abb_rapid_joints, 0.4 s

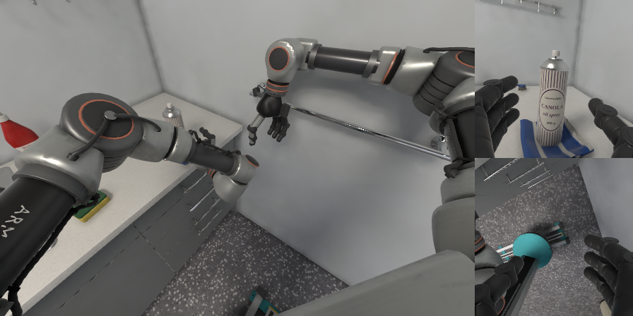R joints 105 46 -103 89 -72 85 -67, 558 -234 307, -5 13 -99, 30 -94 -14, 75, tips 0 -47 145, 23 45 147, 0 46 147, -23 46 147. L joints 98 -18 -131 80 -155 113 40, 655 -1 283, 90 39 17, 40 -92 0, 87, tips 0 53 145, 23 -52 147, 0 -52 147, -23 -52 147. Torso joints 726. Base. Camera 128 -22 683, 68 -19 -71, -27 -96 0
T_ROB_R: MoveAbsJ [105.2,46.0,-103.3,88.7,-72.0,85.2,-67.0], vmax, fine, tool0;
T_ROB_R: g_MoveTo 75.3;
T_ROB_R: Set_thumb [0.0,-47.5,144.6];
T_ROB_R: Set_index [23.0,45.3,146.6];
T_ROB_R: Set_middle [0.0,45.5,146.6];
T_ROB_R: Set_ring [-23.0,45.7,146.5];
T_ROB_L: MoveAbsJ [98.1,-17.8,-130.5,80.4,-154.8,113.1,39.6], vmax, fine, tool0;
T_ROB_L: g_MoveTo 87.1;
T_ROB_L: Set_thumb [0.0,53.1,145.1];
T_ROB_L: Set_index [23.0,-51.8,146.6];
T_ROB_L: Set_middle [0.0,-51.6,146.7];
T_ROB_L: Set_ring [-23.0,-51.7,146.6];
Set_torso [725.7];
Set_base [0.0,0.0,0.0];

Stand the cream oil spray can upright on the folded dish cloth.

T_ROB_R: MoveAbsJ [105.2,46.0,-103.3,88.8,-72.0,85.2,-66.9], vmax, fine, tool0;
T_ROB_R: g_MoveTo 75.1;
T_ROB_R: Set_thumb [0.0,-47.1,144.6];
T_ROB_R: Set_ring [-23.0,46.1,146.6];
T_ROB_L: MoveAbsJ [98.9,-18.2,-129.9,81.2,-154.1,114.3,39.5], vmax, fine, tool0;
T_ROB_L: g_MoveTo 87.8;
T_ROB_L: Set_thumb [0.0,53.9,144.9];
T_ROB_L: Set_index [23.0,-52.4,146.5];
T_ROB_L: Set_middle [0.0,-52.0,146.7];
T_ROB_L: Set_ring [-23.0,-51.6,146.5];
Set_base [0.0,0.1,0.0];
